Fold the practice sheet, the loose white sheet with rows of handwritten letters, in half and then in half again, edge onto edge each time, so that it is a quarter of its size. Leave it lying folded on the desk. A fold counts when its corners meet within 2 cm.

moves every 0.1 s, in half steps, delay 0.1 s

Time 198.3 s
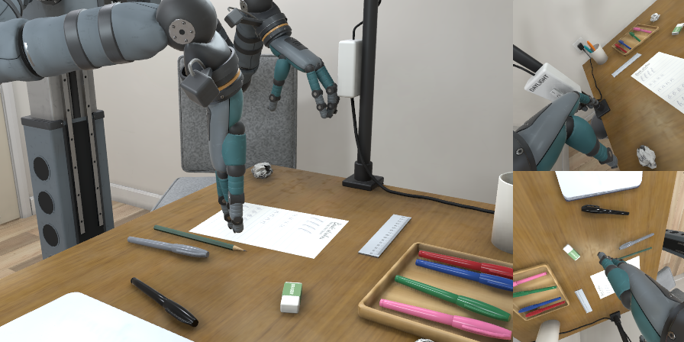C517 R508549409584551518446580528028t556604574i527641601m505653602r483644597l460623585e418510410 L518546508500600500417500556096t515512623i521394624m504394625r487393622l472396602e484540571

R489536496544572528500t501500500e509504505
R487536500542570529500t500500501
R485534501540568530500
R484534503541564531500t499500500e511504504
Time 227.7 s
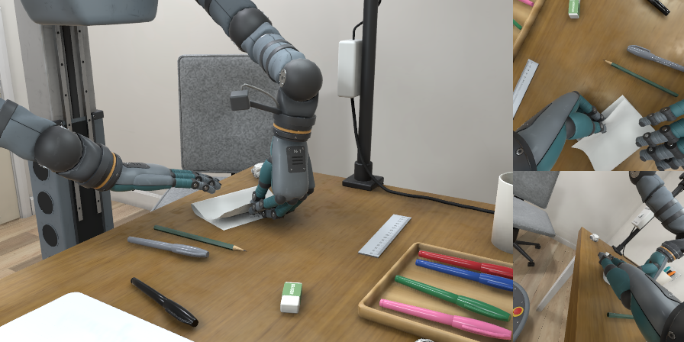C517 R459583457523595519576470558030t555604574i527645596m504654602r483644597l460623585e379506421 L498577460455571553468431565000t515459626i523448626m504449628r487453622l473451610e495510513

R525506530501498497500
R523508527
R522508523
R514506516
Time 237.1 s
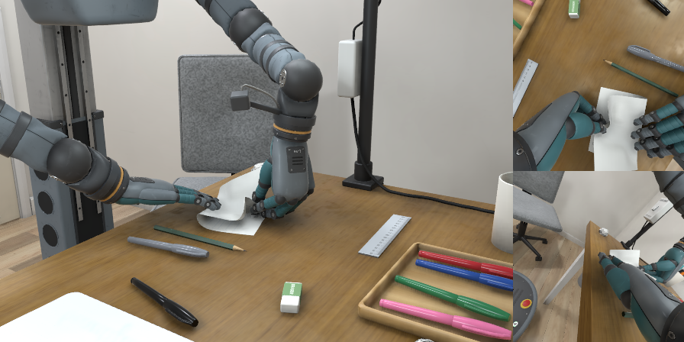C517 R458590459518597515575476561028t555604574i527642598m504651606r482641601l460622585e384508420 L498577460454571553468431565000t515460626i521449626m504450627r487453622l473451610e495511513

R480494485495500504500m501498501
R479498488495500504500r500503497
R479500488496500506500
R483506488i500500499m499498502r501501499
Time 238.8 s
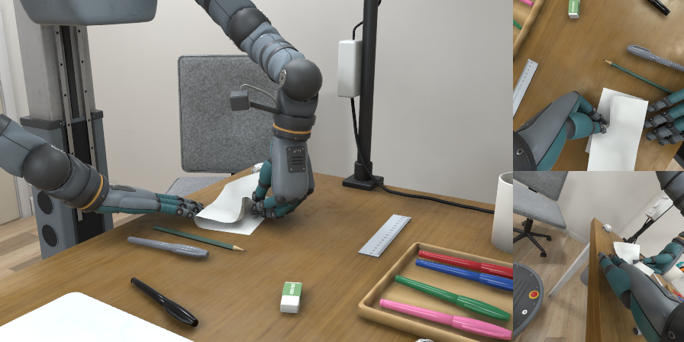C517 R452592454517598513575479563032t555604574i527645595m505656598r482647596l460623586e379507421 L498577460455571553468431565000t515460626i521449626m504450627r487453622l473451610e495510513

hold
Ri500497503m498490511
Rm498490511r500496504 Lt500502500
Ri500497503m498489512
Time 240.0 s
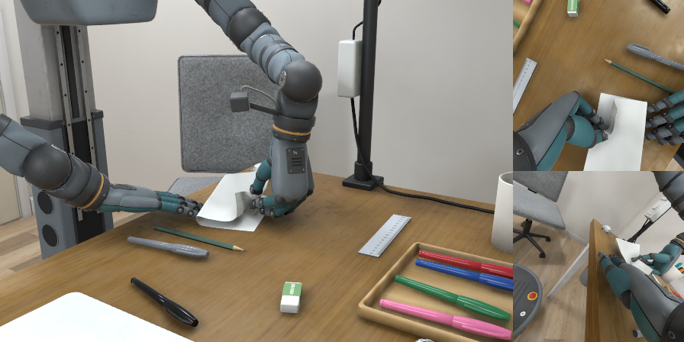C517 R452592454518597514575478562029t555604574i527642597m504654601r482644598l460623586e379507421 L498578460454571554468431565000t513472626i520459622m505457623r487453622l473451610e495510513

Rm498488512r501498502 Lt499506499
Rr501494506 Lt499507500
Ri499496505 Lt499509500
Rr500499500 Lt498509500
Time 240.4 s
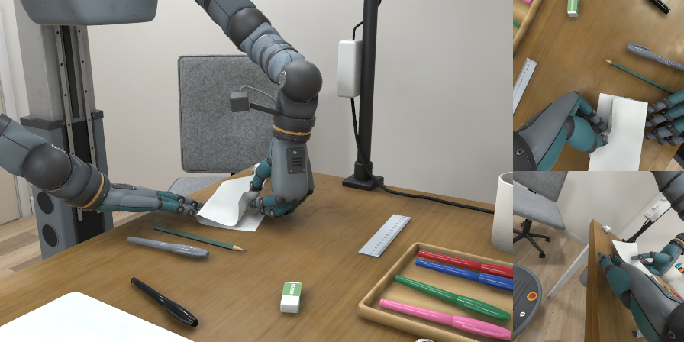C517 R452592454518597514575477562029t555604574i527642598m505653602r483643600l460623586e379507421 L498578460454571554468431565004t512478625i520460622m505457623r487453622l473451610e495510513

Ri499498503m497489511r500500499l500500499 Lt499509499
Ri500500501r500500498 Lt499506499
Rr500500498
Rm497489511r500500498
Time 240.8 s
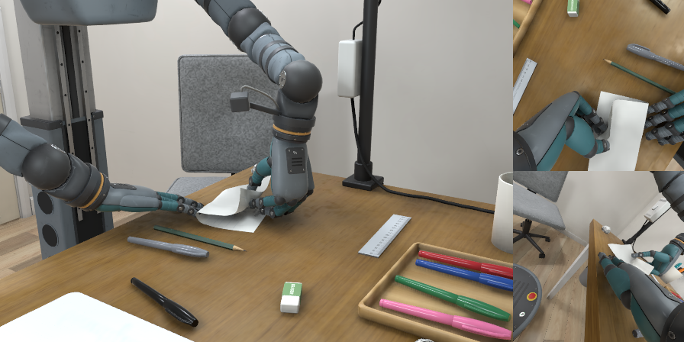C517 R452592454518597514575477562029t555604574i527643598m505653602r483643600l460622585e379507421 L498578460454571554468431565015t510488625i520460622m505458623r487453622l473451610e495510513

Ri499496505r500500498
Ri500499501m497489511r500500498l500500501
Ri499495505r500500497
R488514499493502512500i499496504r500501496
R481506502493504512500i500498502r500501496
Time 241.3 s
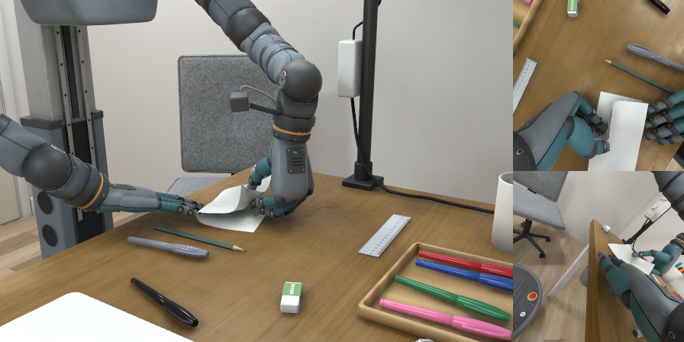C517 R452592454517597514575478562029t555604574i526643598m504654602r482645598l460623585e379507421 L498578460454571554468431565016t510489625i520460622m505458623r487453622l473451610e495510513

R474504506494506511500i501499501r500501498
R472500506493508510500i501500499m500489510r500501501l500500499
R472498506493508508500i501500499r500501501
R472496506496510506500i501501498r500499502
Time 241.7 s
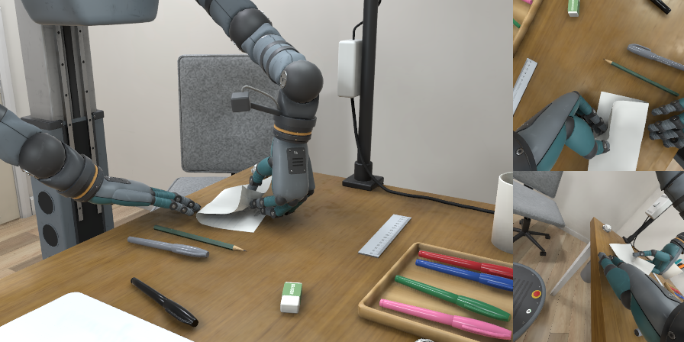C517 R449590456515598511578481559028t555604574i526642599m500653603r482646595l460622586e379503418 L498578460454571554468431565016t510489625i520460622m505458623r487453622l473451610e495511513

R473494508500510504500m503491508e485488501
R477494507498510505500i500501499m503492507e463502520
R479490508498512505500m504494505l500500501
R488484508497516504500m504496504
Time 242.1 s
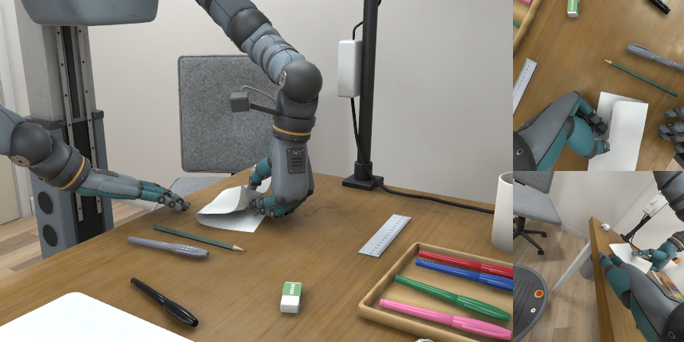C517 R444588457514599510583483553026t555604574i527643597m502647608r482645597l460622585e374500419 L498578460454571554468431565016t510489625i520460622m505458623r487453622l473451610e495511513

R496478511496520502500m503498502
R500476513496522502500m500505496
R501476513496522502500m499508493
R503478512498524501500m499508492l500500499e455526574
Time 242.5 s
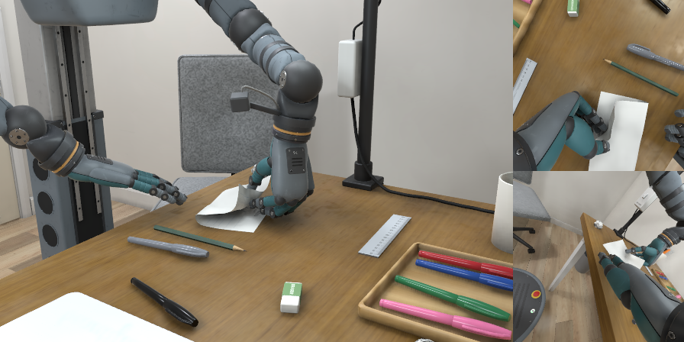C517 R442583459513599506591486540026t555604574i527643597m505646609r482645597l460623586e363503429 L498578460454571554468431565016t510489625i520460622m505458623r487453622l473451610e495511513

R506486513498526501500m499506494
R506492513496526500500e470534600
R510496513496526500500e481536606
R512500512498526501500e494536609
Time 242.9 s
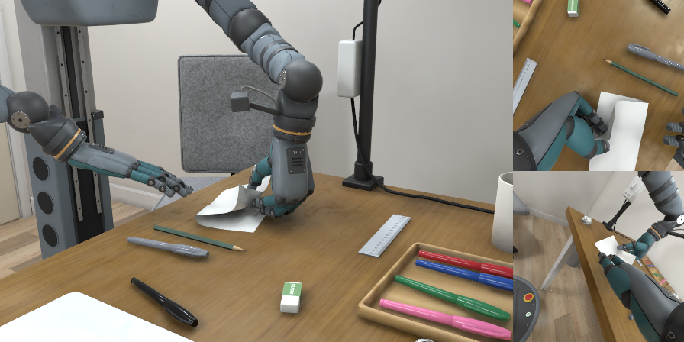C517 R444580461513599502597487521029t555604574i527643597m504654602r482645597l460622585e354509447 L498578460454571554468431565016t510489625i520460622m505458623r487453622l473451610e495511513

R516502510498526501500l500500501
R518502509498526501500e516528605
R521502508498524501500e527526604
R521502508498522501500e534520597
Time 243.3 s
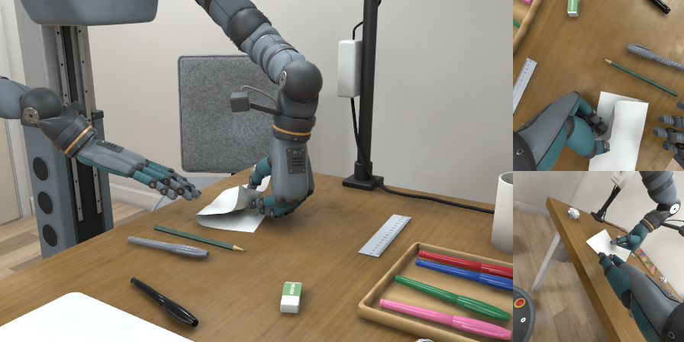C517 R447581463512599499599488504029t555604574i527643597m504654602r482645597l460623585e355516471 L498578460454571554468431565016t510489625i520460622m505458623r487453622l473451610e495511513

R523504507497520499500e541516591
R522506505499518498500l500500499e547512591
R514504507500512500500
hold
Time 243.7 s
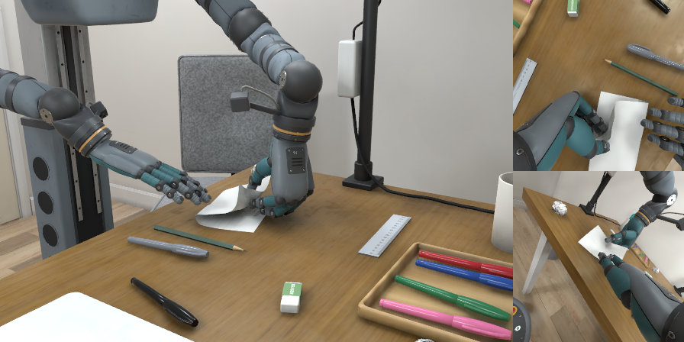C517 R452582464512599496598488487029t555604574i527643597m504654602r482645597l460622586e363519491 L498578460454571554468431565016t510489625i520460622m505458623r487453622l473451610e495511513

hold
hold
hold
R501502502l500500501
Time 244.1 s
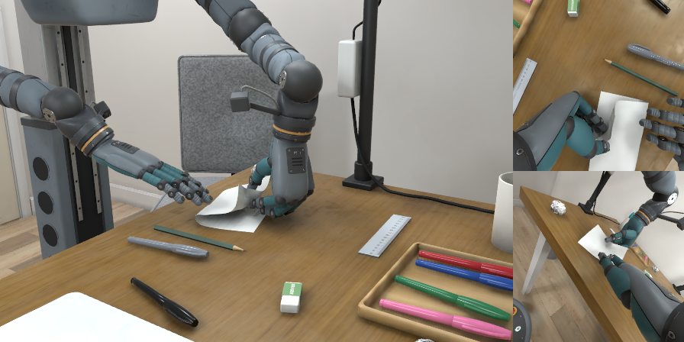C517 R452582464512599496598488487029t555604574i527643597m504654602r482645597l460622585e365519494 L498578460454571554468431565016t510489625i520460622m505458623r487453622l473451610e495511513

R503506501499500498500
R502508499500500496500e504504498
R502508499500500496500
R502510499500500496500
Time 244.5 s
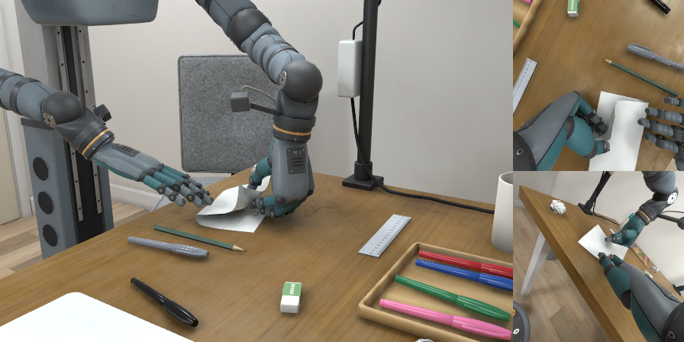C517 R453583464514599496598486487029t555604574i527643597m504654602r482645597l460623586e365519494 L498578460454571554468431565016t510489625i520460622m505458623r487453622l473451610e495511513

R502512499500498496500l500500499e500504491
R502512499500498496500
R503510501500500496500
R503510501500500496500
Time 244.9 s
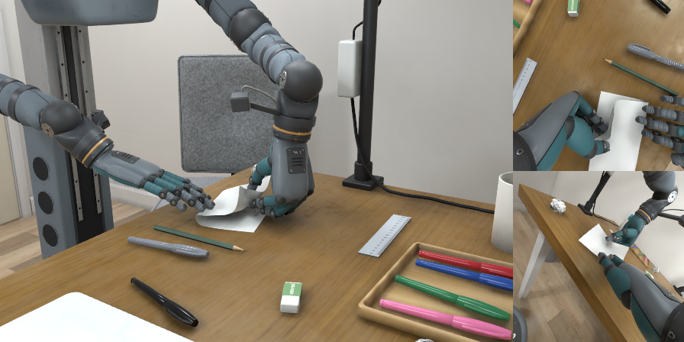C517 R454586463517599496598483487029t555604574i527643597m504654602r482645597l460622585e365520493 L498578461454571554468431565016t510489625i520460622m505458623r487453622l473451610e495511513

R503510501500500496500
R503510501500498496500
R503510501502498495500l500500501
R502510499502500495500
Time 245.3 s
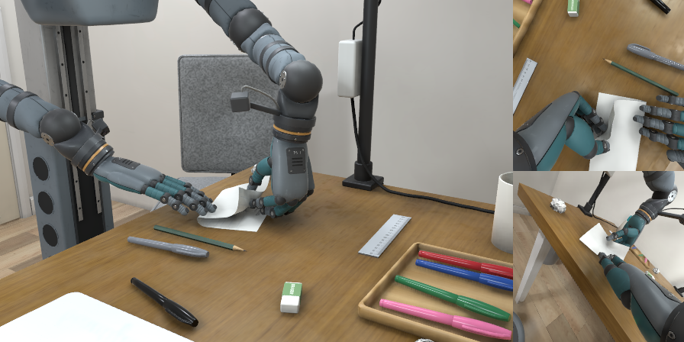C517 R454588463520598497597480488029t555604574i527643597m504654602r482645597l460623585e365521490 L498578461454571554468431565016t510489625i520460622m505458623r487453622l473451610e495511513

R500508500500500496500
R500506500
R498506501
R499504503
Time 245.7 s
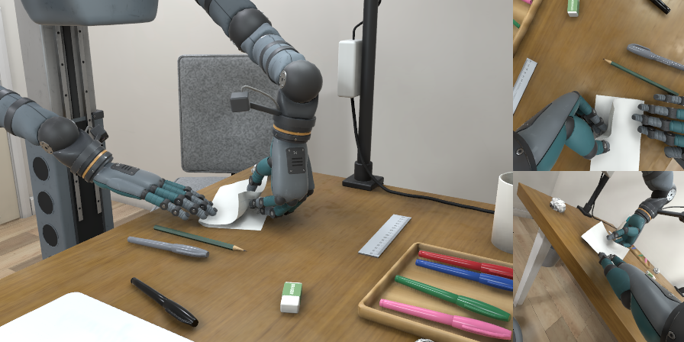C517 R455589463522597498597477488030t555604574i527643597m504654602r482645597l460623586e364521487 L498578460454571554468431565016t510489625i520460622m505458623r487453622l473451610e495511513

R499504503
R501504502
R501504502
R501504502
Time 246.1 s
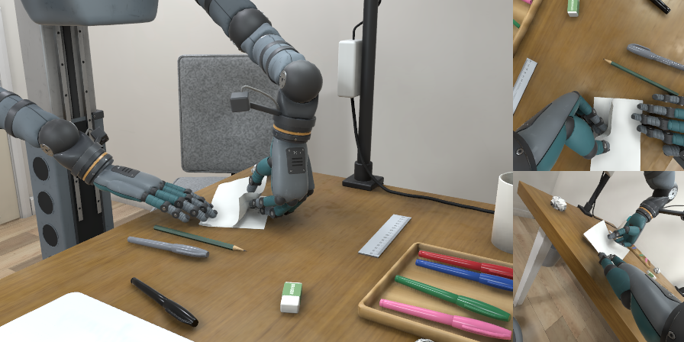C517 R455591463522597497597477488030t555604574i527643597m504654602r482645597l460623586e364522487 L498578460454571554468431565016t510489625i520460622m505458623r487453622l473451610e495511513

R499504503
R499506503
R499506503m500499501
R498506501
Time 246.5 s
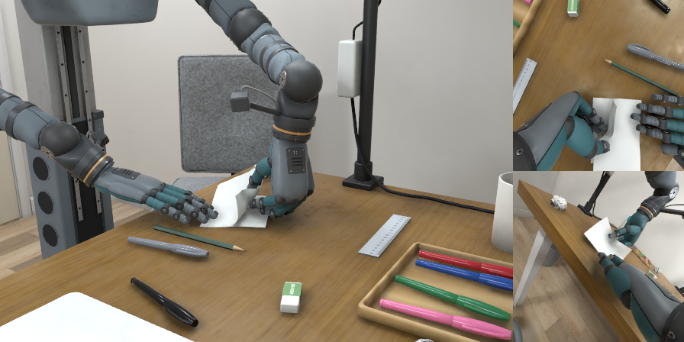C517 R455592463523597497597477488030t555604574i527643597m504655600r482645597l460623586e365522486 L498578460454571554468431565016t510489625i520460622m505458623r487453622l473451610e495511513

R498506501
R498508501m500497503
R499508503m500496504r500500501
R499508503m500496505
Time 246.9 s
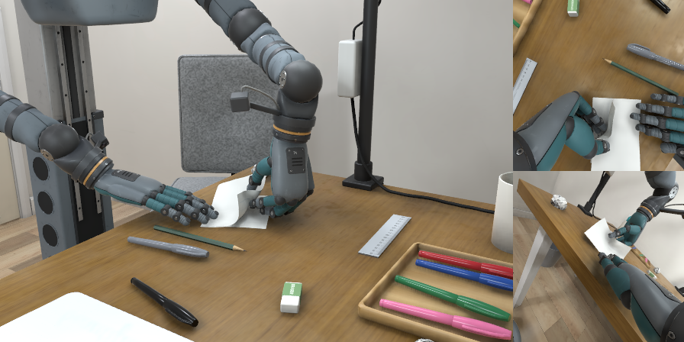C517 R455592463524597497596476488031t555604574i527644596m504656599r482645596l460623586e364522485 L498578461454571554468431565016t510489625i520460622m505458623r487453622l473451610e495511513

Rm500495506
R496508502i500499502
Rm500494506r500498502
Rm500494507
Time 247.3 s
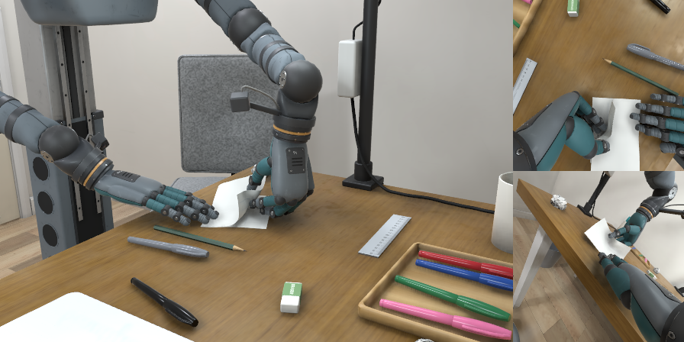C517 R455592463525597497596475488031t555604574i527644596m504656599r482646596l460623586e364522485 L498578461454571554468431565016t510489625i520460622m505458623r487453622l473451610e495511513

hold
Rm500494508r500498502 L505498497
Rm500493508 L514496491e502476477
Ri500498502 L521492488
Rm500495506 L527490487500500500500e502464466
